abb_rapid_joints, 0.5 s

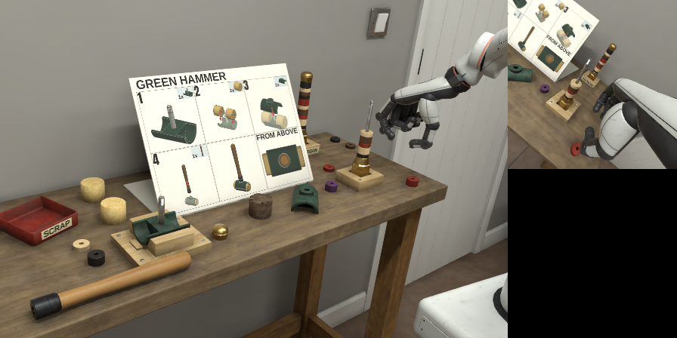R joints 24 0 119 33 51 -85, 564 -81 102, 2 9 -100, 94 34 5, 23, tips 24 35 155, 24 98 157, 9 62 105, -14 57 94, -30 55 84. Torso joints 430. Base. Camera -366 848 561, 80 -44 -41, -45 -89 7
MoveAbsJ [24.2,-0.2,118.5,32.6,50.5,-85.3], vmax, fine, tool0;
g_MoveTo 23.3;
Set_thumb [23.7,35.3,155.1];
Set_index [23.8,97.5,156.8];
Set_middle [9.2,62.2,105.0];
Set_ring [-13.7,57.1,93.7];
Set_little [-30.1,55.2,84.2];
Set_torso [430.0];
Set_base [0.0,0.0,0.0];

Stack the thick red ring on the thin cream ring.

MoveAbsJ [27.8,1.1,125.9,41.0,44.2,-99.1], vmax, fine, tool0;
g_MoveTo 23.2;
Set_thumb [23.6,34.5,155.1];
Set_index [23.8,97.4,156.8];
Set_middle [9.2,61.8,104.5];
Set_ring [-13.7,57.5,92.8];
Set_little [-30.2,55.8,83.7];
Set_base [-0.1,-0.3,0.0];
